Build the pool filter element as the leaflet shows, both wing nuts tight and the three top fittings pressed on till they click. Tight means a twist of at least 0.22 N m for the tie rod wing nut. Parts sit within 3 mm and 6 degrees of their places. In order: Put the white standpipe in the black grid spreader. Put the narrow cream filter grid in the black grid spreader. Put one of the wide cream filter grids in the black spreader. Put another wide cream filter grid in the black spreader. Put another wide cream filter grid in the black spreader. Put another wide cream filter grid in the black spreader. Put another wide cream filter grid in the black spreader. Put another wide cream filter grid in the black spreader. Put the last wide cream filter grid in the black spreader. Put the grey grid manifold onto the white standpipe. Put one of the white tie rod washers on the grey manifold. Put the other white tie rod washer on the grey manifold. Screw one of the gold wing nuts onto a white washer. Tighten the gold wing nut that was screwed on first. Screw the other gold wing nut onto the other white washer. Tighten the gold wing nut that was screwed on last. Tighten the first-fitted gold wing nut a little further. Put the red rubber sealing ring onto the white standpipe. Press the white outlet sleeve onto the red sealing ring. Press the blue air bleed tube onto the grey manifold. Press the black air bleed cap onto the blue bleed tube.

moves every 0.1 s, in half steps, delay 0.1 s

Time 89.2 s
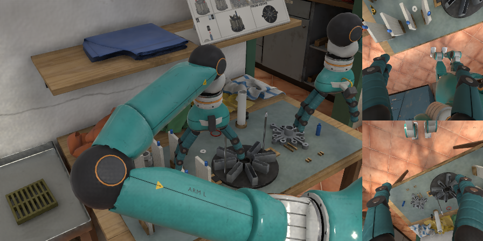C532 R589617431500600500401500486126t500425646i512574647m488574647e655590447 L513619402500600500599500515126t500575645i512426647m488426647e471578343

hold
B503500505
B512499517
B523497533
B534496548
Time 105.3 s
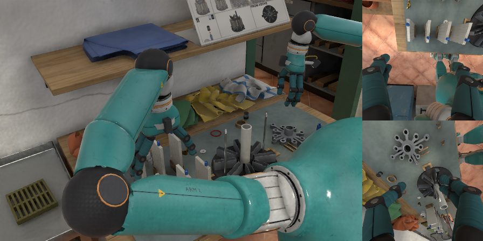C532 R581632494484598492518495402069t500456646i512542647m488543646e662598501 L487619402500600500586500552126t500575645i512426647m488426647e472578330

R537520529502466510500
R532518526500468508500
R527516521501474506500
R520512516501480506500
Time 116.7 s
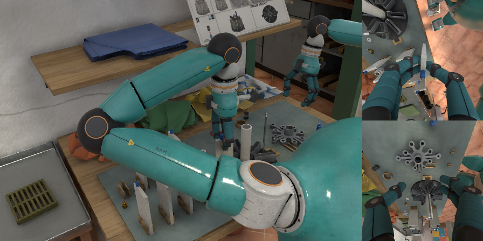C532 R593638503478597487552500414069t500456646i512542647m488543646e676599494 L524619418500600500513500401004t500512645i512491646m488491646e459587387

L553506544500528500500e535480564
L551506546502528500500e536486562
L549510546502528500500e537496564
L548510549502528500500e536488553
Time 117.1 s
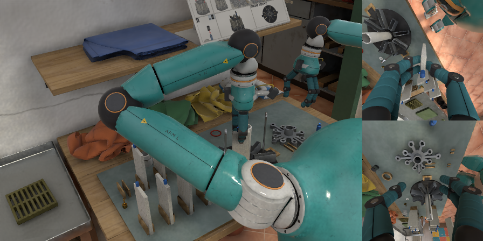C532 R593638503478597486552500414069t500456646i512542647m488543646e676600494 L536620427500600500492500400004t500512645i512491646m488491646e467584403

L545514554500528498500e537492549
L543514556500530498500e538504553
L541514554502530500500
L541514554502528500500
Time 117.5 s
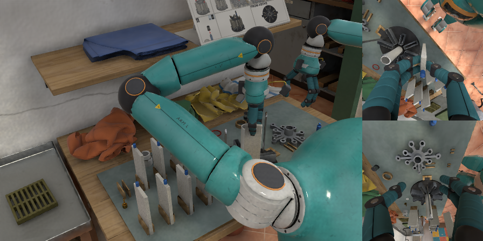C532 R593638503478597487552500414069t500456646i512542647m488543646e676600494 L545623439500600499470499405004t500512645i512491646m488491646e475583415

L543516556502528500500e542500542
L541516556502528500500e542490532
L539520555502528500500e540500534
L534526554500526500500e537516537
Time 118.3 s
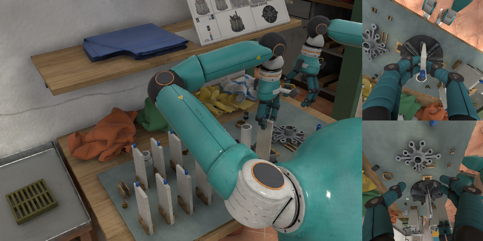C532 R593638503478597487552500414069t500456646i512542647m488543646e676600494 L557636459500600500440500420004t500512645i512491646m488491646e489590431

L495514503
L498504502
hold
hold
L500502500
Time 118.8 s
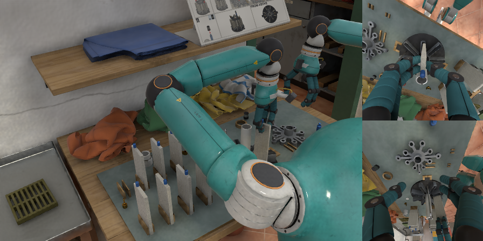C532 R593638503478597487552500414069t500456646i512542647m488543646e676600494 L556638460500600500441500420004t500512645i512491646m488491646e488591431

L500504500502500498500
L500508502503500495500
L498510502
L500512500502500498500
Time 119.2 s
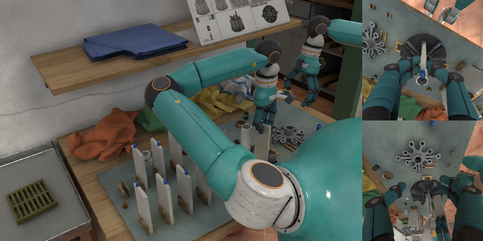C532 R593638503478597487552500414069t500456646i512542647m488543646e676600494 L556639460502600502441502419004t500512645i512491646m488491646e487592430

L500510500
L500508500
L500508500
L500508500
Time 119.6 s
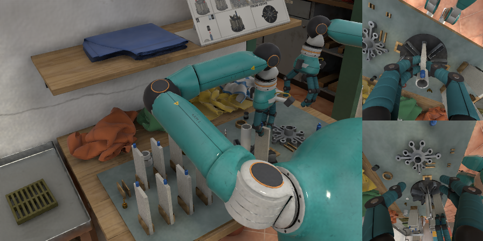C532 R593638503478597487552500414069t500456646i512542647m488543646e676600494 L556641460503600502441503419004t500512645i512491646m488491646e487594430

hold
hold
hold
L502504500
L502510500
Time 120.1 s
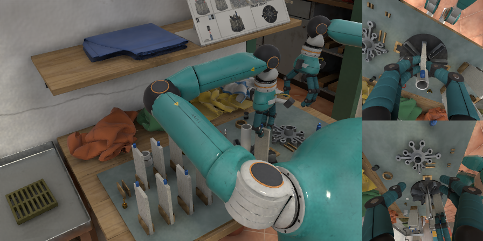C532 R593638503478597487552500414069t500456646i512542647m488543646e676600494 L556642460503600502441503419004t500512645i512491646m488491646e487594430

L500514500
L500516500
L500518500
L500518500
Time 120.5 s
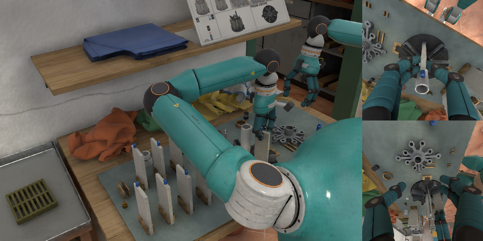C532 R593638503478597487552500414069t500456646i512542647m488543646e676600494 L556646460503600502441503420004t500512645i512491646m488491646e486596431

L500512500
L500508500
hold
hold
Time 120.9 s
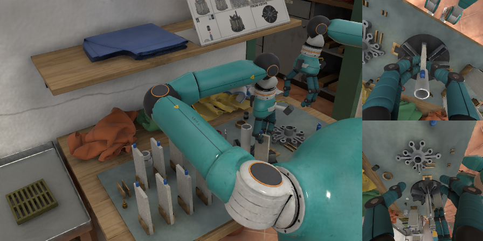C532 R593638503478597487552500414069t500456646i512542647m488543646e676600494 L556647460503600502441503420004t500512645i512491646m488491646e486597431

Lt500485493i500512495m500512495
Lt500495498i500504498m500504498
Lt500501500i500499500m500499500
Lt500502500i500498500m500498500
Lt500503500i500497500m500497500
Lt500504500i500496500m500496500
Lt500509500i500490500m500490500
Lt500506500i500492500m500492500
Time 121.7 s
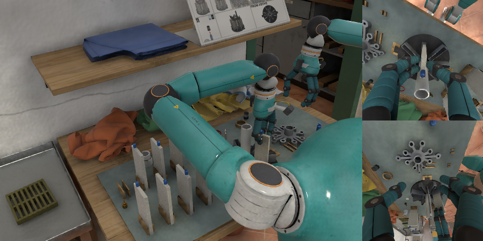C532 R593638503478597487552500414069t500456646i512542647m488543646e676600494 L556648460502600502441503420013t500517645i512487647m488487647e486598431

Li500494500m500494500
hold
hold
hold
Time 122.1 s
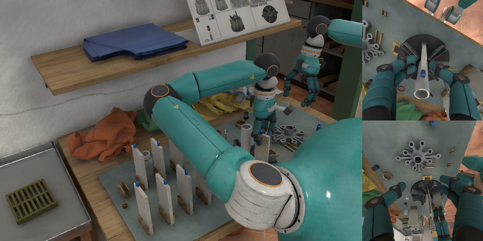C532 R593638503478597487552500414069t500456646i512542647m488543646e676600494 L556648460503600502441503420025t500522645i512479647m488479647e486598431

L500482500
L500460500
L500436500e508458492
L498420500500498500500
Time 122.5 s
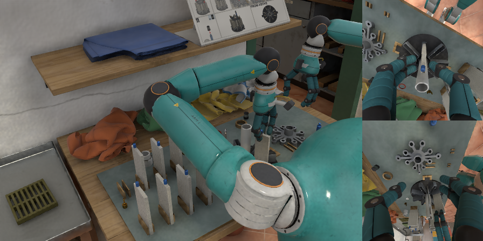C532 R593638503478597487552500414069t500456646i512542647m488543646e676600494 L556640460503600502441503419026t500522645i512479647m488479647e487593430

L488424501500488500500
L478444503500476500500
L472468504498468500500
L470486503498464500500
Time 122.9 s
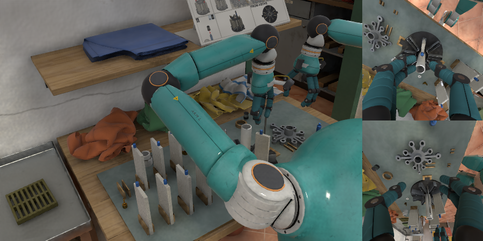C532 R593638503478597487552500414069t500456646i512542647m488543646e676600494 L552627460502600502454503411026t500522645i512479647m488479647e486586427

L468496505498462500500
L468500505498464500500
L468500505500462500500e484490481
L468498505500462500500
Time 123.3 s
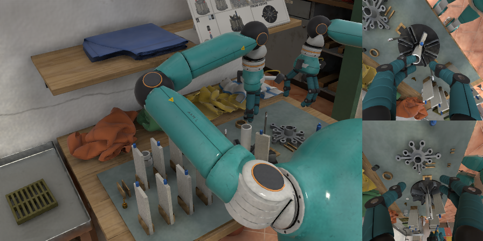C532 R593638503478597487552500414069t500456646i512542647m488543646e676600494 L546627461502600502477502403026t500522645i512479647m488479647e483585424

L468498503500464500500
L466502503498464500500
L466498503498462500500
L468498505498462500500
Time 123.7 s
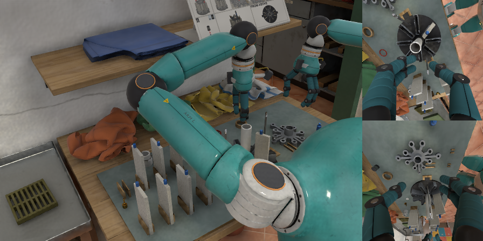C532 R593638503478597486552500414069t500456646i512542647m488543646e676599494 L538626462501600501509501400026t500522645i512479647m488479647e478584419

L468498505500464500500
L466498505500464502500
L468500503498464500500e490490482
L470500503498462500500
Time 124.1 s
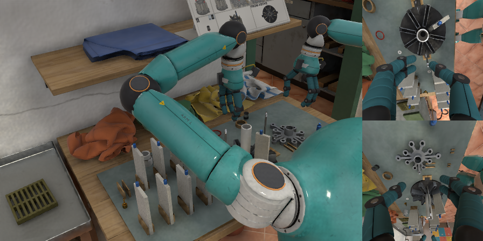C532 R593638503478597487552500414069t500456646i512542647m488543646e676599494 L532626463500600501532501405026t500522645i512479647m488479647e476584416

L470500503500462500500
L468500505500464500500
L468500505500464500500
L468502503500464502500
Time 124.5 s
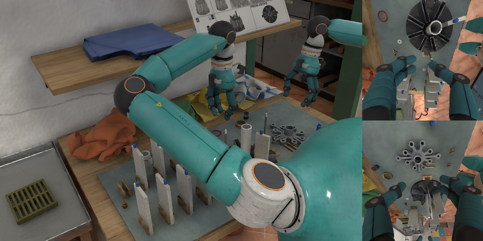C532 R593638503478597487552500414069t500456646i512542647m488543646e676599494 L525626464501600500557500418026t500522645i512479647m488479647e474582412

L468502503500462502500
L468502505498462500500
L468502505498464500500
L468502505500464500500
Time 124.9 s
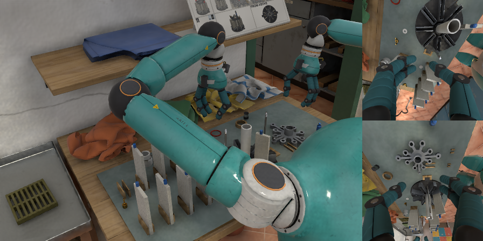C532 R593638503478597487552500414069t500456646i512542647m488543646e676599494 L518626465500600500578500438026t500522645i512479647m488479647e471583409

L468502505500464500500
L470504503500464500500e492494483
L468504503500462500500
L468502503500462500500
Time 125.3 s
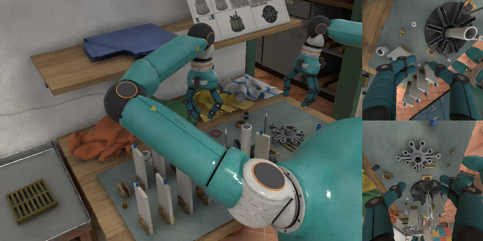C532 R593638503478597487552500414069t500456646i512542647m488543646e676599494 L511627466500600500592500461026t500522645i512479647m488479647e469582406

L468506505500464500500
L468506505500464500500
L468506505500464500500
L468504505500462502500
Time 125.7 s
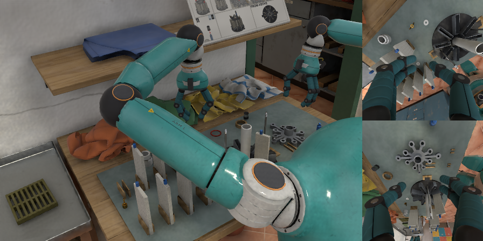C532 R593638503478597487552500414069t500456646i512542647m488543646e676599494 L504628467500600500599500488026t500522645i512479647m488479647e468583403

L468506505500464502500
L468506505500464500500
L468506503500464500500
L468506503500462500500e495496487
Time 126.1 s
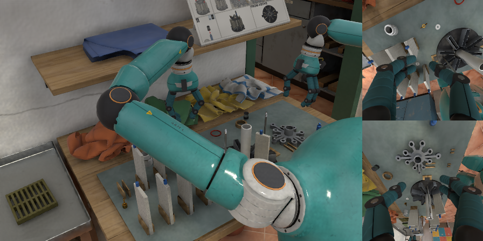C532 R593638503478597487552500414069t500456646i512542647m488543646e676599494 L498629468500600500599500516026t500522645i512479647m488479647e466583402

L468508503500462500500
L470514503500464500500
L472534504500468500500
L476550503500472502500
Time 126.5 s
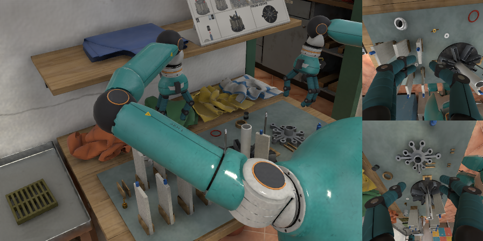C532 R593638503478597487552500414069t500456646i512542647m488543646e676599494 L491632468500600500590500543026t500522645i512479647m488479647e465583399

L486560501500484502500
L496562501
L498550500
L500534500500500500500
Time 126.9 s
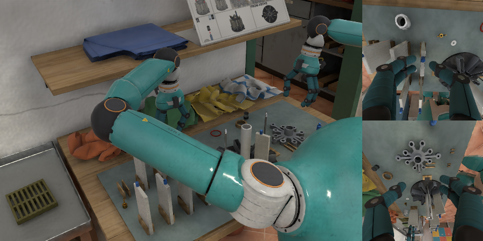C532 R593638503478597487552500414069t500456646i512542647m488543646e676599494 L488645469500600500586500551026t500522645i512479647m488479647e463588399

L500516500
hold
L500500500
hold
Lt500497501i500504500m500504500
Lt500496501i500505500m500505500
Lt500496500i500505500m500505500
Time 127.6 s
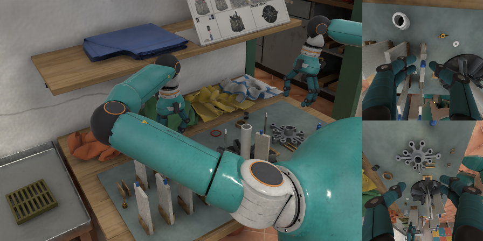C532 R593638503478597487552500414069t500456646i512542647m488543646e676599494 L488648469500600500586500551025t500521645i512480647m488480647e462590399

Lt500494500i500505500m500505500
Lt500494500i500505500m500505500
Lt500495500i500505500m500505500
Lt500495500i500505500m500505500
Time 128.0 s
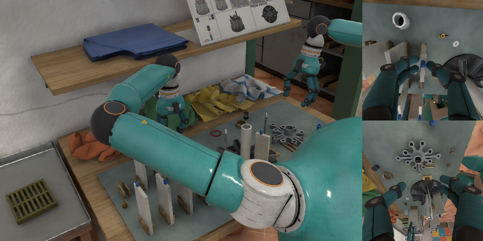C532 R593638503478597487552500414069t500456646i512542647m488543646e676599494 L488648469500600500586500551012t500515646i512486647m488486647e462590399

Lt500494500i500506500m500505500
Lt500496499i500503499m500503499
Lt500488494i500509496m500509496
Lt500481489i500515492m500515492
Lt500479488i500517492m500516492
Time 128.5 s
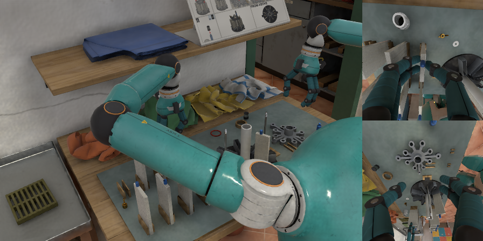C532 R593638503478597487552500414069t500456646i512542647m488543646e676599494 L488648469500600500586500551005t500511646i512489647m488489647e462590399

Lt500479489i500517492m500517492
L502496500
L500480500
L500458500e507478496
L502434500500494500500e512468497
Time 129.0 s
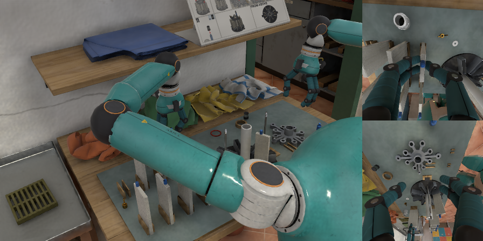C532 R593638503478597487552500414069t500456646i512542647m488543646e676599494 L488644469500600500586500551004t500511645i512490646m488490646e463588399

L506416499500488500500e514464499
L508404500502484500500
L510408500500478500500
L515410501498474500500
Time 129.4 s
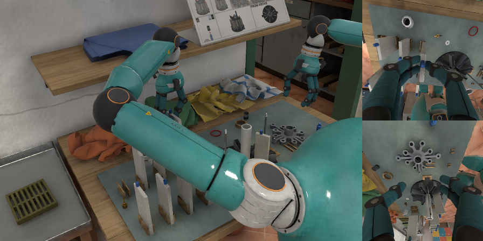C532 R593638503478597487552500414069t500456646i512542647m488543646e676599494 L489627469500600501580500560004t500511645i512490646m488490646e465582398

L523410503500472500500
L540420503500470500500
L556432504500466500500
L573454504500464500500e539460520
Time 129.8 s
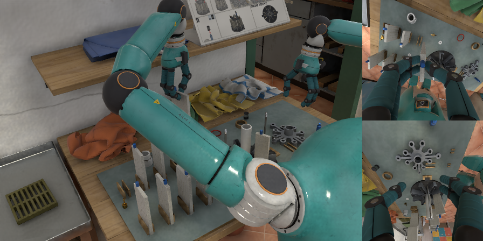C532 R593638503478597487552500414069t500456646i512542647m488543646e676600494 L498607469500600500563500578004t500511645i512490646m488490646e473572403

L585472504500464500500
L591484502500464500500
L593490504500464500500
L593494504500464498500
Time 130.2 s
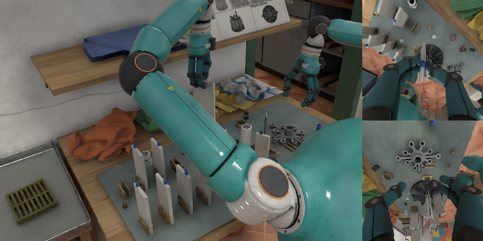C532 R593638503478597487552500414069t500456646i512542647m488543646e676600494 L517603470499600500539500592004t500511645i512490646m488490646e482566408

L593494504500464498500
L593494502500464500500
L595494502498464500500e556470522
L596498499498464498500
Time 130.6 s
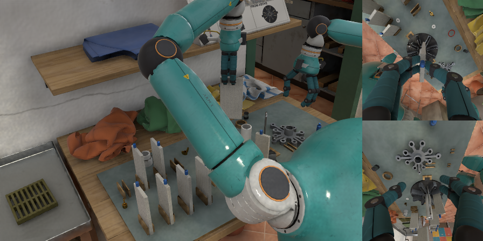C532 R593638503478597487552500414069t500456646i512542647m488543646e676600494 L535602470499600500517500599004t500511645i512490646m488490646e490562412

L594502498498466498500
L588514499498468498500
L580528499498470498500
L551558499498480498500
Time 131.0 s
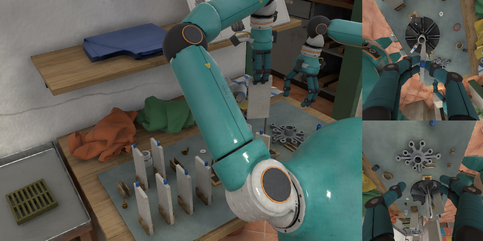C532 R593638503478597487552500414069t500456646i512542647m488543646e676599494 L555603470500600498492502600004t500511645i512490646m488490646e502557417

L522584499498492500500
L504594499
L500592500e485524514
L500580500
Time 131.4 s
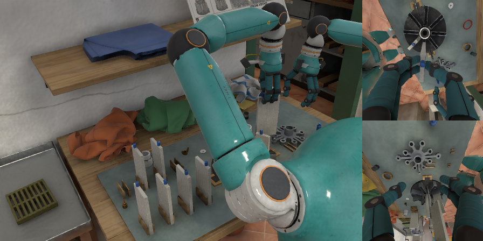C532 R592638503478597487552500414069t500456646i512542647m488543646e676599494 L559624470500600497485503599004t500511645i512490646m488490646e503562423

L502566500
L502550500
L500536500
L498520500
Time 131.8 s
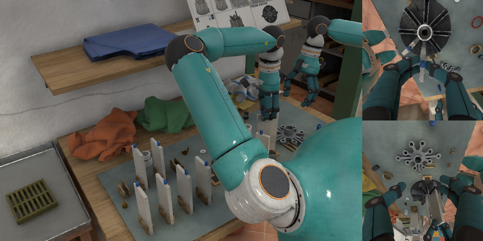C532 R593638503478597487552500414069t500456646i512542647m488543646e676599494 L560634470500600497485503599004t500511645i512490646m488490646e502566425

L500506500
hold
hold
L498500500500500498500
L498504500499500496500
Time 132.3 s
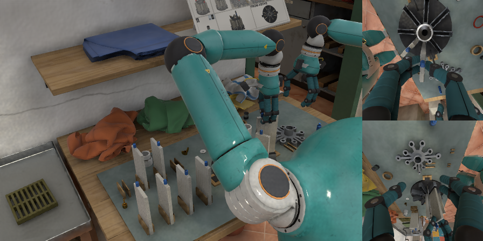C532 R593638503478597487552500414069t500456646i512542647m488543646e676599494 L560636470500600497485503599004t500511645i512490646m488490646e502567426

L498508500
L500510500502498498500
L500512500
L500512500500500498500
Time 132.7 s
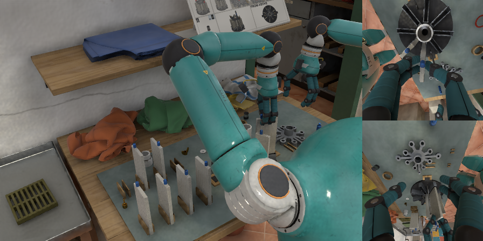C532 R593638503478597487552500414069t500456646i512542647m488543646e676599494 L560638470502600497485503599004t500511645i512490646m488490646e500568426

L500510500
L500508500
L500506500
L500504500
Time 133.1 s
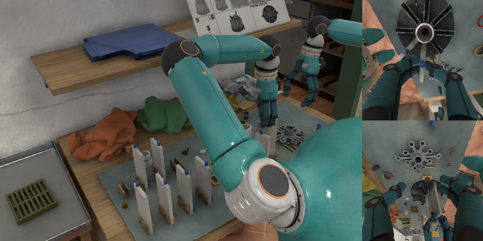C532 R593638503478597487552500414069t500456646i512542647m488543646e676599494 L560640470503600497485504599004t500511645i512490646m488490646e500569426

hold
hold
hold
L500502500
L500506500
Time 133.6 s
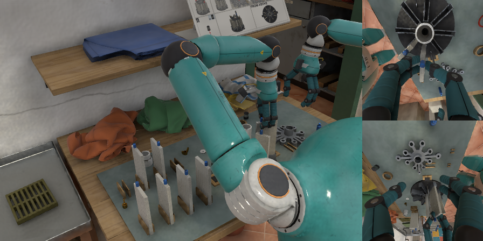C532 R593638503478597487552500414069t500456646i512542647m488543646e676599494 L560641470503600497485504599004t500511645i512490646m488490646e500569426

L500512500
L500514500
L500514500
L500514500
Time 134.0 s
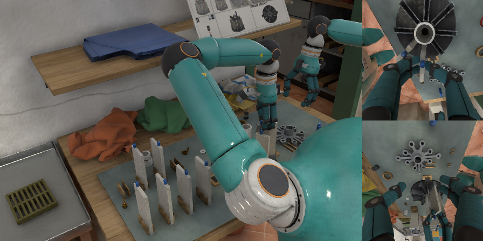C532 R593638503478597487552500414069t500456646i512542647m488543646e676599494 L560643470503600496485504599004t500511645i512490646m488490646e500570427

L500510500
L500506500
hold
hold
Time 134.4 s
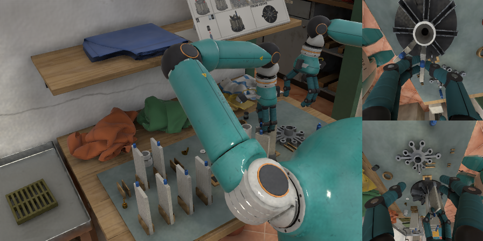C532 R593638503478597487552500414069t500456646i512542647m488543646e676599494 L560645470503600497485504599004t500511645i512490646m488490646e500571428

hold
L500500500t500490496i500509497m500509497
Lt500501500i500501500m500501500
Lt500501500i500499500m500499500
Lt500502500i500497500m500497500
Lt500502499i500497499m500497499
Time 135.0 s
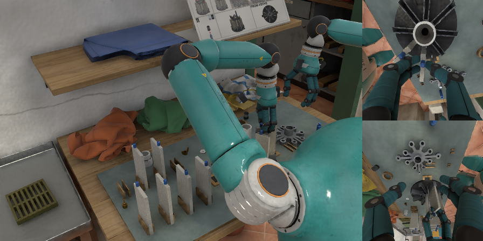C532 R593638503478597487552500414069t500456646i512542647m488543646e676599494 L560645470503600497485504599008t500513646i512488647m488488647e500571428

hold
Li500498500
Lt500501500m500499500
hold
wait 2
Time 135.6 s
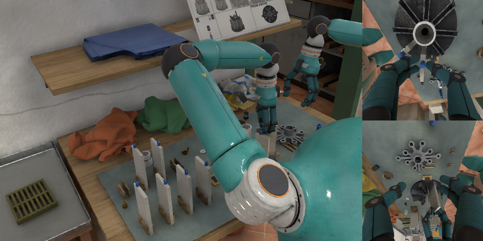C532 R593638503478597487552500414069t500456646i512542647m488543646e676599494 L560645470503600497485504599013t500515645i512485647m488486646e500571428

hold
L500482500
L500460500
L500434500
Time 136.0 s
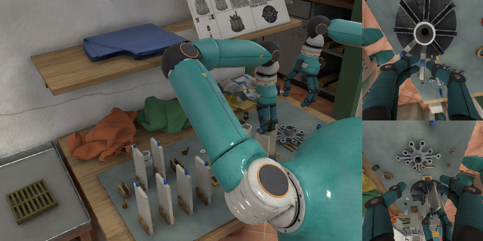C532 R593638503478597487552500414069t500456646i512542647m488543646e676599494 L560642470503600497485504599013t500515645i512485647m488486646e500571427

L494422499500504500500e505466476
L468436495500514502500e485476470
L440458489502524502500
L421480487502532502500
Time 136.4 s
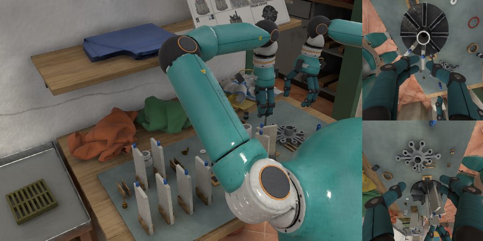C532 R593638503478597486552500414069t500456646i512542647m488543646e676599494 L555628469502600497492503600013t500515645i512485647m488486646e499565422

L415490486502536502500
L413496485502536502500
L413496486502536502500
L411498487500536502500e447516456
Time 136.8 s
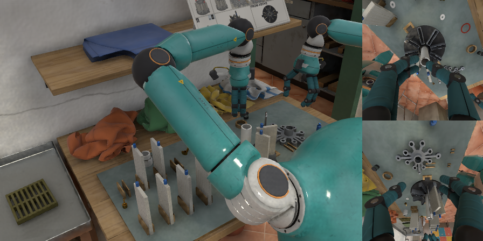C532 R593638503478597487552500414069t500456646i512542647m488543646e676599494 L536626466501600499518501598013t500515645i512485647m488486646e485568414

L409500485500536502500e451516454
L413502485500536502500e453520453
L413504485500538502500e457524454
L411504485500538500500e459524454
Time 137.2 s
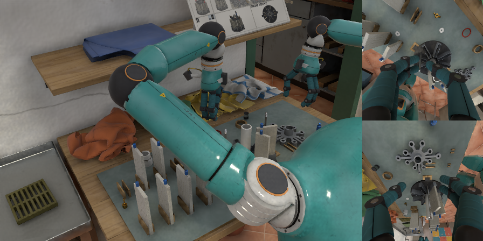C532 R593638503478597487552500414069t500456646i512542647m488543646e676599494 L515626463500600500547500588013t500515645i512485647m488486646e472573402

L409508485500536500500e461526453
L413508486502536500500e468522456
L411512485500536502500
L411512487500536502500
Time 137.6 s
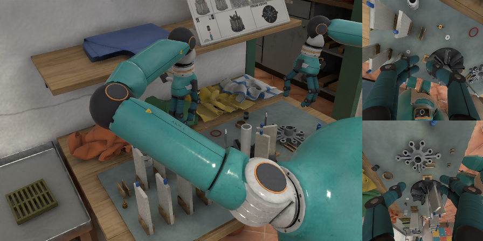C532 R593638503478597487552500414069t500456646i512542647m488543646e676599494 L498628460501600500567499574013t500515645i512485647m488486646e466577394

L413514488500536500500
L426516488500532500500
L441518491500526502500
L464522494500516502500
